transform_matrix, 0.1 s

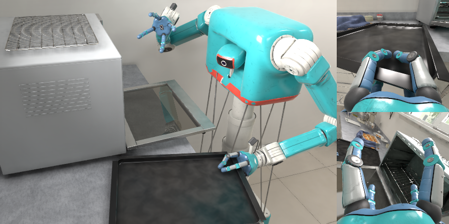R 395 -82 334, 55 83 -7, 79 -54 -29, 126, tips 0 -73 123, 72 0 123, 0 72 123, -72 0 123. L 304 377 1, 99 11 0, 8 -71 70, 9, tips 0 11 124, 12 0 123, 0 -11 123, -9 0 124. Camera 752 1063 672, -30 -81 -50, -94 33 3
right matrix: 0.278 0.789 0.547 0.395 -0.102 -0.542 0.834 -0.082 0.955 -0.288 -0.070 0.334; gripper: 0.126; thumb: 0.000 -0.073 0.123; index: 0.072 0.000 0.123; middle: 0.000 0.072 0.123; ring: -0.072 0.000 0.123
left matrix: -0.079 0.083 0.993 0.304 0.699 -0.705 0.115 0.377 0.710 0.704 -0.002 0.001; gripper: 0.009; thumb: 0.000 0.011 0.124; index: 0.012 0.000 0.123; middle: 0.000 -0.011 0.123; ring: -0.009 0.000 0.124

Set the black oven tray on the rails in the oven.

left matrix: -0.078 0.082 0.994 0.305 0.700 -0.706 0.113 0.377 0.710 0.704 -0.002 0.001; gripper: 0.002; thumb: 0.000 0.006 0.120; index: 0.004 0.000 0.118; middle: 0.000 0.000 0.119; ring: 0.000 0.000 0.118
